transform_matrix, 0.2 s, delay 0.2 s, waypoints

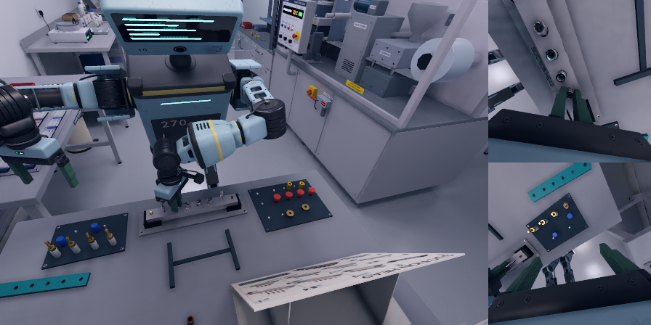R 386 -381 212, 0 0 -100, -35 -94 0, 110. L 419 -85 58, 0 0 -100, 82 -57 0, 14. Base. Camera 947 -57 657, -73 27 -63, 30 95 6
right matrix: 0.937 -0.350 0.005 0.386 -0.350 -0.937 0.003 -0.381 0.003 -0.005 -1.000 0.212; gripper: 0.110
left matrix: 0.569 0.822 0.001 0.419 0.822 -0.569 0.001 -0.085 0.002 0.000 -1.000 0.058; gripper: 0.014
base: 0.000 0.000 0.000

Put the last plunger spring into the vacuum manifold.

right matrix: 0.937 -0.350 0.005 0.386 -0.350 -0.937 0.003 -0.381 0.004 -0.005 -1.000 0.212
left matrix: 0.569 0.822 -0.007 0.419 0.822 -0.569 0.000 -0.085 -0.003 -0.006 -1.000 0.058; gripper: 0.032
